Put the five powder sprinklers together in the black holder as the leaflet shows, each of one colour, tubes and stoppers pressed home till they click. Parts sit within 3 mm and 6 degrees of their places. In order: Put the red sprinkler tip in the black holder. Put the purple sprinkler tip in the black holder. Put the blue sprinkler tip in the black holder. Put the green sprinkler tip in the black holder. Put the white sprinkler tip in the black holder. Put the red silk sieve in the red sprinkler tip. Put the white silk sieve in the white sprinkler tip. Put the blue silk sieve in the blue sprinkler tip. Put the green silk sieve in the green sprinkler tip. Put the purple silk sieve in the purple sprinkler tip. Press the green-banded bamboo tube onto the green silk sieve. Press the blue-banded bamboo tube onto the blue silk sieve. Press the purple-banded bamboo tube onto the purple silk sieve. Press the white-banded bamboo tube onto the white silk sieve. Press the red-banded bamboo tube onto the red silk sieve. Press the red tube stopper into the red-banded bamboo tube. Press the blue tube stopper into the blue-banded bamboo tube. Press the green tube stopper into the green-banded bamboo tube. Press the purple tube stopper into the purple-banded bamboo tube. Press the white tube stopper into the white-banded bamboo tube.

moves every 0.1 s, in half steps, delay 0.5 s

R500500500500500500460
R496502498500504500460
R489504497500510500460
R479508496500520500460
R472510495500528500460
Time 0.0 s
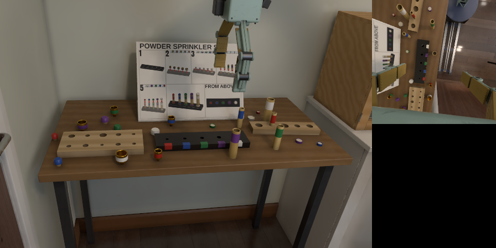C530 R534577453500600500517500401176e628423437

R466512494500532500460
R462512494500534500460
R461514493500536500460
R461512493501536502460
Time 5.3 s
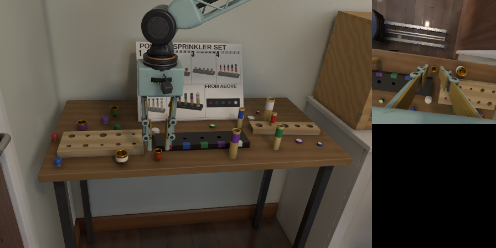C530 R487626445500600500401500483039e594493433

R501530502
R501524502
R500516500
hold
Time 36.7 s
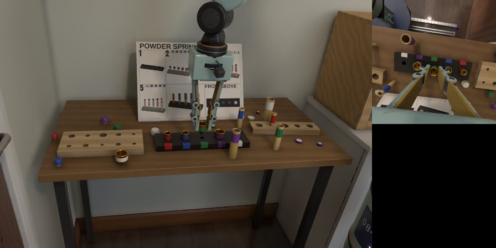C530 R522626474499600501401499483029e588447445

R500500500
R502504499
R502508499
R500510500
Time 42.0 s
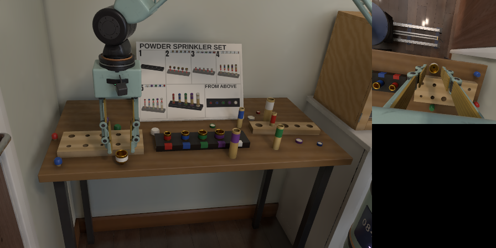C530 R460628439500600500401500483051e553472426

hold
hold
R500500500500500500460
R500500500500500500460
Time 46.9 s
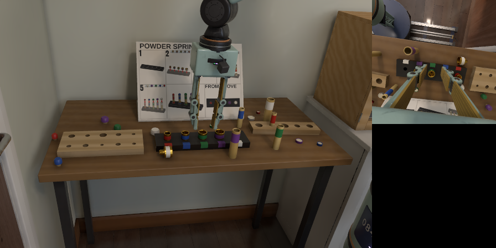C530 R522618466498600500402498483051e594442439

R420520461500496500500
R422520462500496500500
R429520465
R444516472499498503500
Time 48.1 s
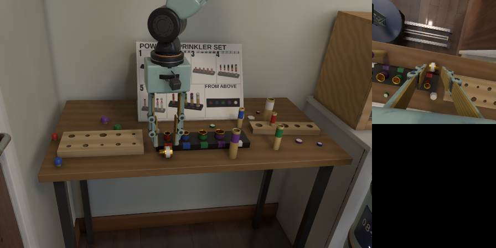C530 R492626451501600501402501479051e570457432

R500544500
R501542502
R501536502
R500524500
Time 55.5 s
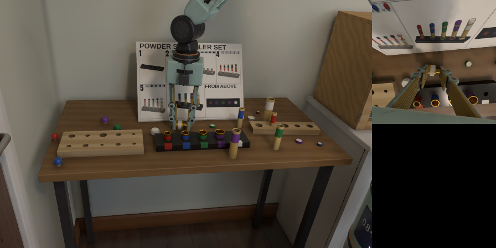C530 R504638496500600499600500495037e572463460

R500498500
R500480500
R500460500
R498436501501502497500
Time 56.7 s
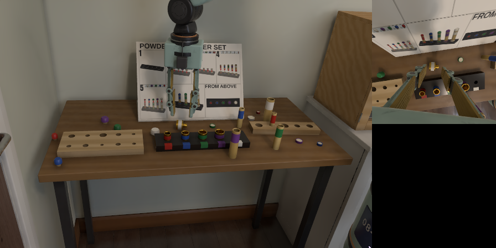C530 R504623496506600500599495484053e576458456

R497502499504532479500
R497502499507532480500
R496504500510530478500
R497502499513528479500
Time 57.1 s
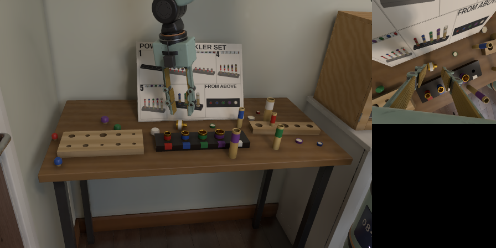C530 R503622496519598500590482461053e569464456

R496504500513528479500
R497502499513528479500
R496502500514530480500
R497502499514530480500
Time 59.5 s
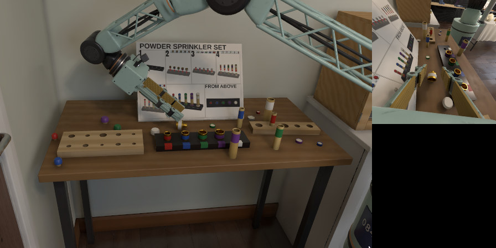C530 R499626496579561496495500400053e530520462

R500530507500502500500
R500544507
R499546503
R499538498
R500526500
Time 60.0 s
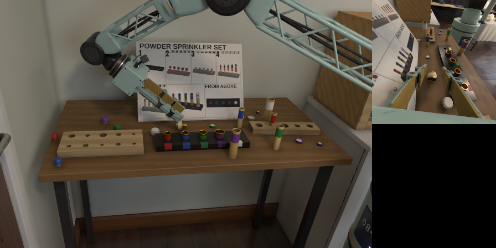C530 R499627496579561496495500400053e530521462

R500512500
hold
hold
R500498500501500502460
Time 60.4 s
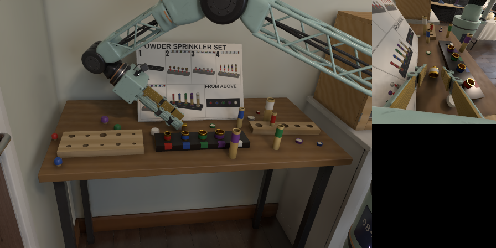C530 R499636497579561495494500400053e528527464

R500500500500500500460
R500500500500500500460
R500502500500500500460
R500500500500500500490
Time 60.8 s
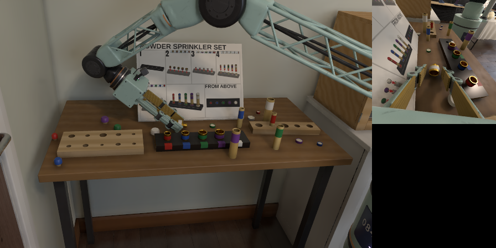C530 R499637497579561495494500400053e527528464

R500500500498500501490
R500500500500500500490
hold
R500500500500500500500
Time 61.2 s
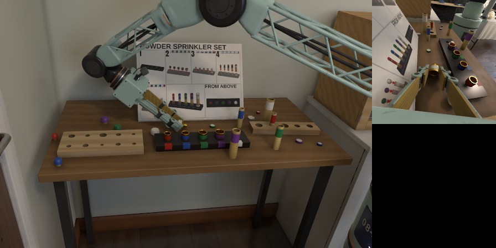C530 R499637497579561496494500400034e528527464

hold
hold
hold
hold
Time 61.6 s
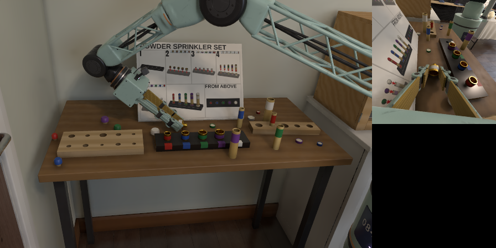C530 R499637497579561495494500400034e528527464

R502480499
R508462498503500501500
R515454494507504505500
R521460492516506507500
R523470491523510512500
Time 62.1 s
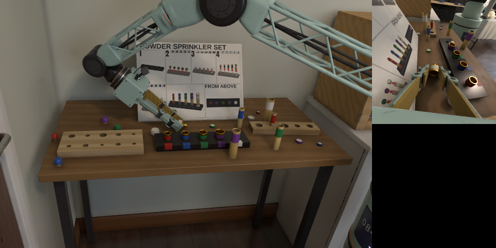C530 R499637497579561495494500400034e528527464

R522478490530512515500
R524484490532514516500
R526486489532514516500
R528490488531514517500
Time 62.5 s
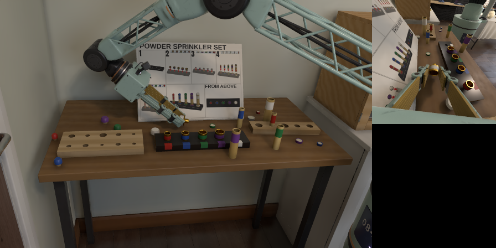C530 R501630496578563496493503400034e532517462

R530490487531514517500
R530490487530514515500
R531490486531514514500
R530492487531514517500
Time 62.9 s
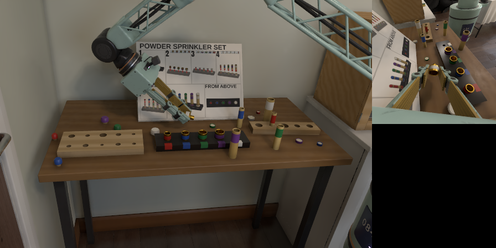C530 R506626494572570504483524404034e539500456

R530490487529514518500
R530490487525516520500
R530492487524516521500
R531492486523518524500
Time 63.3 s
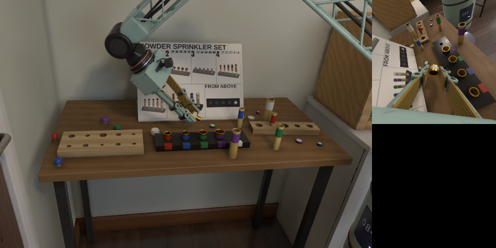C530 R514625491564576515468544416034e546486450

R529490486523518524500
R531490486523518524500
R530492487522516522500
R531492486524516521500
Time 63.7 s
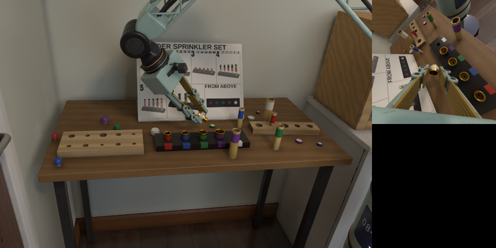C530 R519623489556579524455554429034e555474443

R531490486524518521500
R531490486525518523500
R530492487523518524500
R530492487520518526500
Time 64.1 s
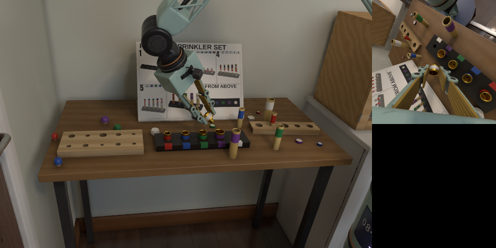C530 R526622486546583532437556446034e564463438

R532492488515518526500
R532490488513518527500
R530492487514518529500
R531492486514518529500
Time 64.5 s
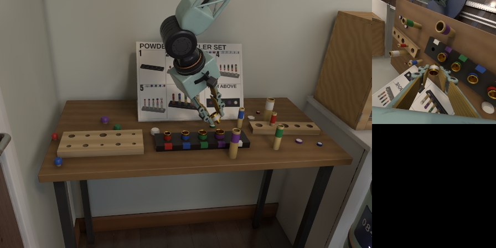C530 R532620484536583542422552464034e572455431

R531492486514518529500
R530494487513518530500
R526498489513518530500
R523502491514518529500
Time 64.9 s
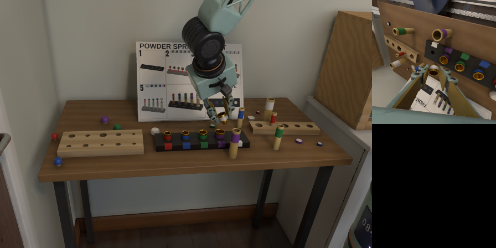C530 R539619481525584548410538481034e581448427

R521506492513518527500
R520518491511514519500
R520528491506510510500
R514538492
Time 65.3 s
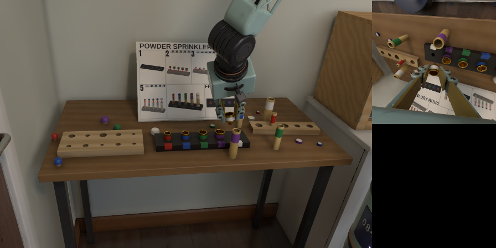C530 R545618479513583554402518496034e589443423

R510540497500502500500
R504532500
R503518501
R500506500
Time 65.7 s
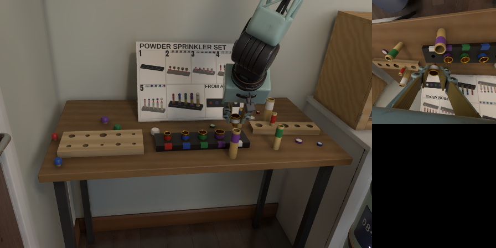C530 R550620477505579561400501507034e587443420

hold
hold
hold
R500502500
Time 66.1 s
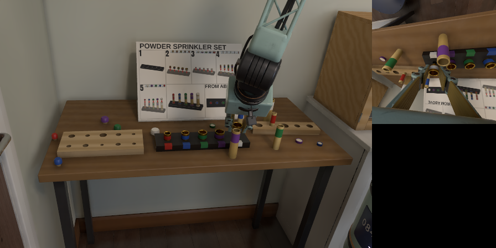C530 R551627476506579561400501509034e580447420

R500504500
R500506500
R500506500
R500508500
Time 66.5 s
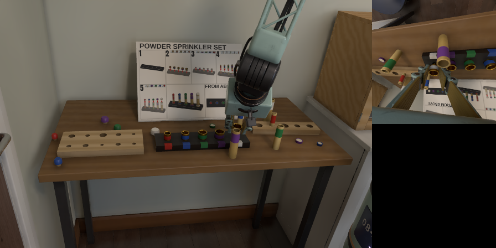C530 R551628476506579561400500509034e580447420

R500508500
R500508500
R499508498
R500508500
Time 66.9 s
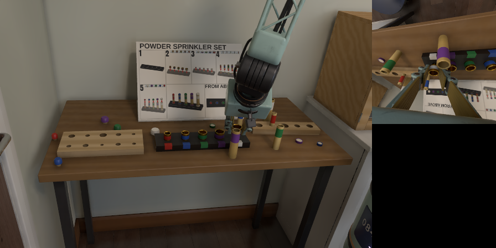C530 R551629476506579561400500509034e579448421

R500508500
R500506500
hold
hold
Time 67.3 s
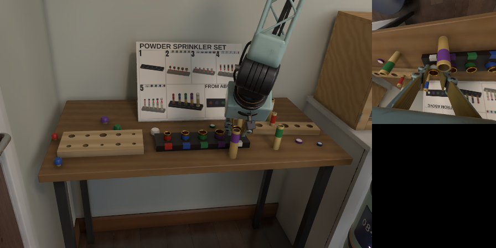C530 R551630476506579561400501509034e577450421

hold
R498500501501500502515
R498500501501500502514
hold
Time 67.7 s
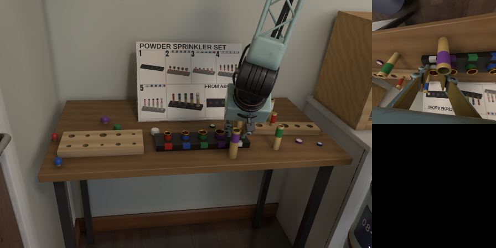C530 R551632476506579561400500509034e576450421

hold
hold
R500502500
R500492500
R500472500
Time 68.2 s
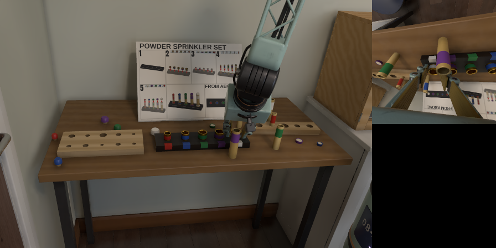C530 R551631476505579561400500509047e576450421

R504446502
R505424509
R512424521495496499483
R519440537487488494500
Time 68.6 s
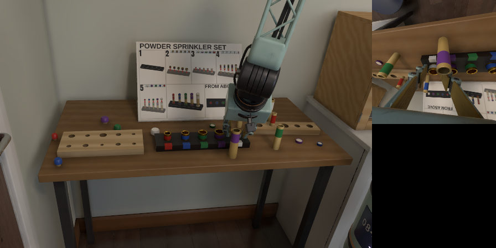C530 R551630476505579561400500509048e577450421

R527462554482482489500
R532478563481480490500
R534486566481480490500
R533488562482480492500
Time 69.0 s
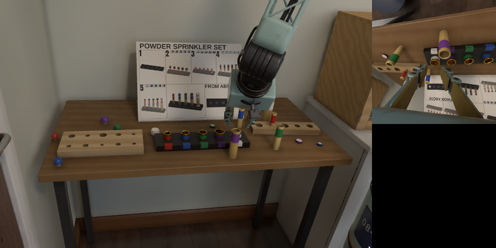C530 R552618478504580560400500508048e592440421

R529488557483480491500
R529488555486482492500
R527490554486482492500
R527488551486484492500
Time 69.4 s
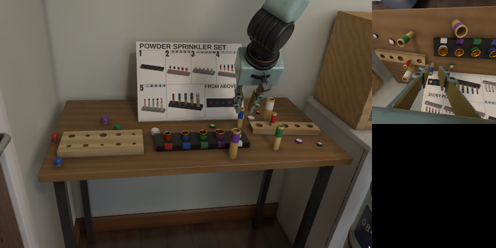C530 R560612492502588547401508491031e609434431

R527488551487484494500
R526488549486482496500
R529490550486482496500
R527490551486482496500
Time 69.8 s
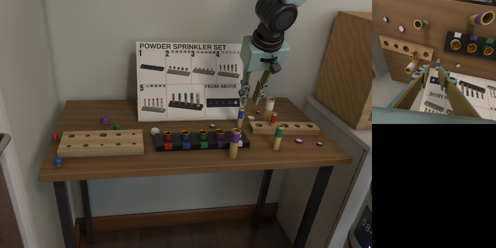C530 R565610502502593537403510478031e618432439

R527492551486482496500
R527492554487480498500
R528492556486480499500
R532490560485478497500
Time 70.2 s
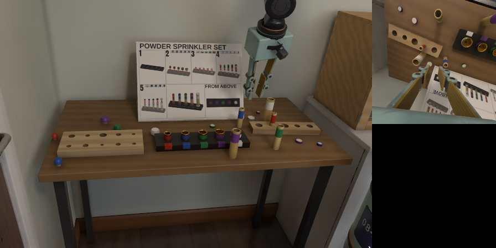C530 R570607512500596527407510465031e624431446

R534492563482478497500
R531502558482478497500
R527516551485478497500
R518542536491486496500
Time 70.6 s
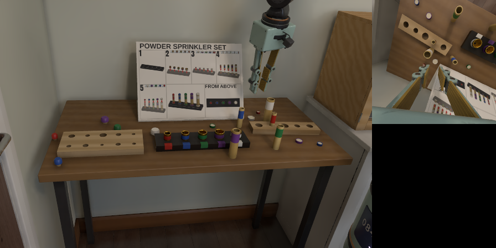C530 R576606523499599515413506452031e629432454

R512568525
R505590513502500499500
R504596502
R499586498
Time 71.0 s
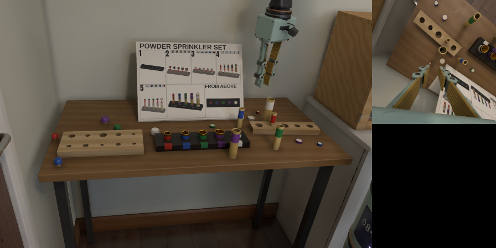C530 R583606535498600501422500438031e630436467

R498566497
R499538498
R500520500
R500506500
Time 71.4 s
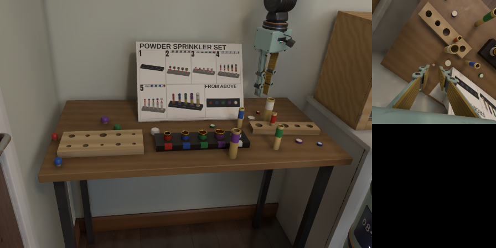C530 R584625539499600499423499436031e624444480

hold
hold
R500512500
R500526500
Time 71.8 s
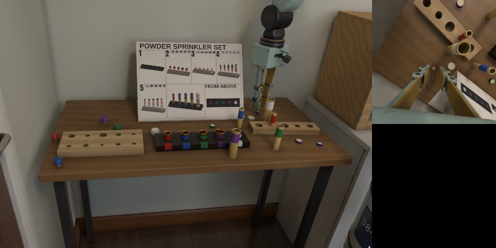C530 R584632539499600500423499436031e620448486

R500530500
R500522500
hold
hold
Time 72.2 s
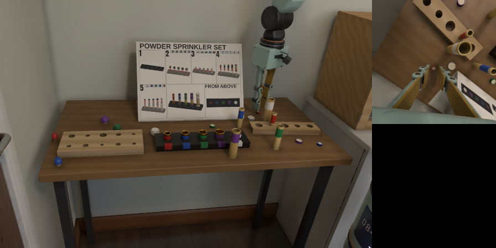C530 R584633539499600500423500436031e619449486

hold
R500500500500500500469
hold
hold
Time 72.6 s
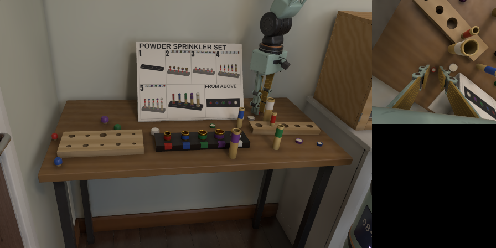C530 R584638539499600500423500436031e617451489

hold
hold
hold
hold
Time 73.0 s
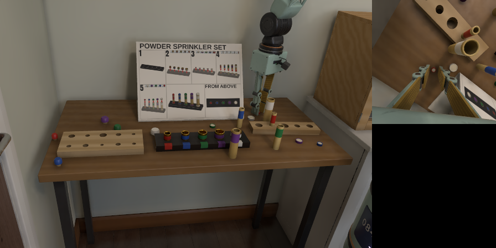C530 R584638539499600500423500436020e617451489

hold
R500480500
R502458499
R502426499
R498412501
R489408493
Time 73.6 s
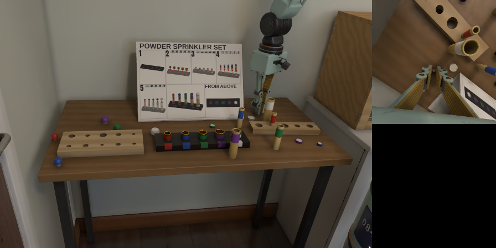C530 R584638539499600500423500436014e617451489

R477424484499502498500
R455452466499506498500
R435478452499510498500
R418498443497514499500
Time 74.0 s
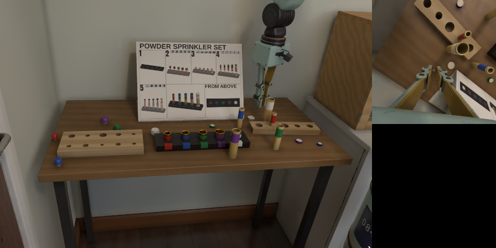C530 R584622538498600501423500436014e623444480

R413506437498514501500
R411508434498514504500
R411508431498514504500
R411508431498514504500
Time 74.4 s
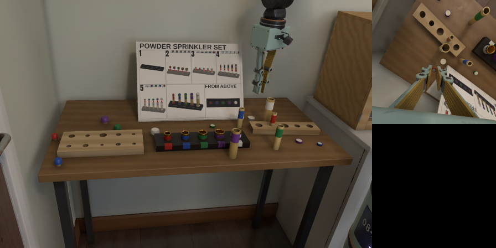C530 R576613532500600501420501439014e623439470

R411508431498514504500
R411508431498514504500
R411508431496514505500
R411508431496514505500
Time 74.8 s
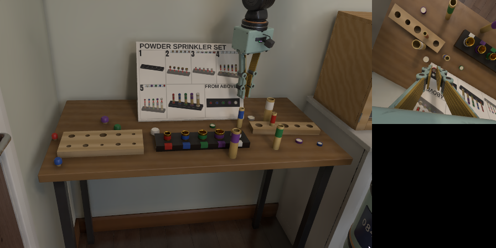C530 R558614519501600502415502448014e613441464

R411508434498514504500
R410508432498514504500
R410510432498516504500
R411508431498514504500
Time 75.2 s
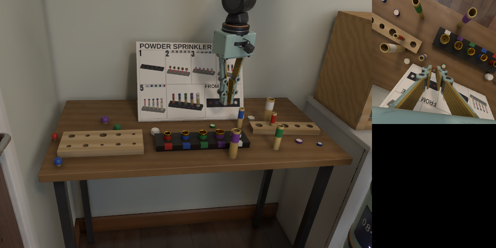C530 R540616505501600502410502457014e602443457

R410510432498514504500
R411510434498514504500
R412510436498514504500
R419510441498512504500
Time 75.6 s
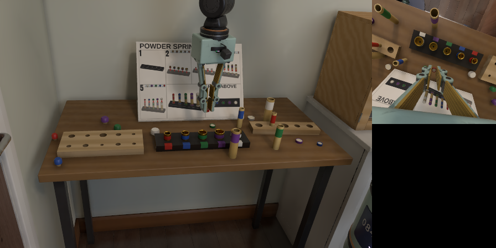C530 R521617491501600502406502467014e592447451

R430512448498512504500
R454520464
R476528482498504504500
R490526494
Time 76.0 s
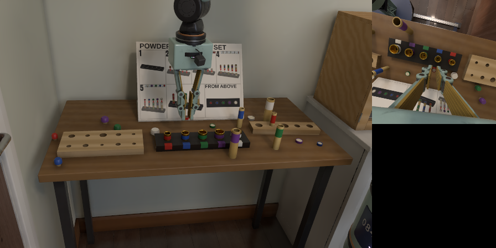C530 R503619477501600502403502477014e580452444

R497516499
R501506502
hold
hold
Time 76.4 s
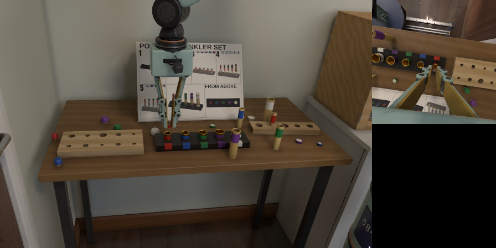C530 R493622469501600502402502482014e573456441

hold
R499504498
R499508498
R500510500
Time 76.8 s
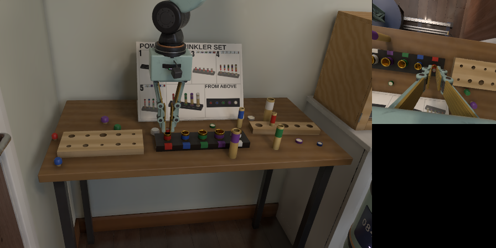C530 R493625469500600501402500483014e572457442

R502510499
R502508499498500501514
R500506500500500500513
hold
hold
